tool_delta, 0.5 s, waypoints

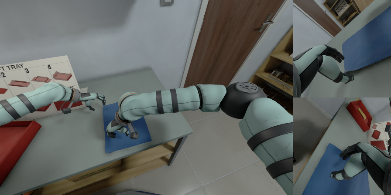R -124 460 212, 13 99 3, -99 13 -1, 48, tips 12 9 105, 18 69 105, 4 70 105. L -271 466 381, 13 99 6, -80 13 -58, 48, tips 13 -9 104, 17 -69 105, 4 -69 105. Base. Head 8 36. Camera 1314, -2 73 68, 100 2 0

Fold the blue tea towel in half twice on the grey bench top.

R420411511486508568501t500500500i500500500m500500500 L545525491486492432501t500500500i500500500m500500500
